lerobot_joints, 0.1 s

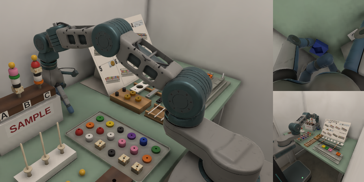R joints 9 -18 59 53 2 59 -83, 781 47 869, 15 0 -99, 0 100 0, 43, tips 0 -30 158, 129 0 133, 0 33 158, 23 0 99. Torso joints 585. Base. Camera 5 511 1434, 50 -69 -52, -79 -61 4
{"j1.pos": 9.4, "j2.pos": -17.8, "j3.pos": 59.0, "j4.pos": 52.9, "j5.pos": 2.1, "j6.pos": 59.4, "j7.pos": -83.3, "grip.pos": 27, "thumb_x.pos": 0.0, "thumb_y.pos": -29.5, "thumb_z.pos": 157.6, "index_x.pos": 129.0, "index_y.pos": 0.0, "index_z.pos": 133.1, "middle_x.pos": 0.0, "middle_y.pos": 32.7, "middle_z.pos": 158.3, "ring_x.pos": 23.4, "ring_y.pos": 0.0, "ring_z.pos": 98.5, "t1.pos": 585.0, "forward.pos": 0.0, "left.pos": 0.0, "turn_left.pos": 0.0}

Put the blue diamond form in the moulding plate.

{"j1.pos": 9.4, "j2.pos": -17.8, "j3.pos": 59.0, "j4.pos": 52.9, "j5.pos": 2.1, "j6.pos": 59.4, "j7.pos": -83.3, "grip.pos": 23, "thumb_x.pos": 0.0, "thumb_y.pos": -28.1, "thumb_z.pos": 157.6, "index_x.pos": 128.9, "index_y.pos": 0.0, "index_z.pos": 133.3, "middle_x.pos": 0.0, "middle_y.pos": 26.3, "middle_z.pos": 158.8, "ring_x.pos": 23.3, "ring_y.pos": 0.0, "ring_z.pos": 98.5, "t1.pos": 585.0, "forward.pos": 0.1, "left.pos": 0.0, "turn_left.pos": 0.0}
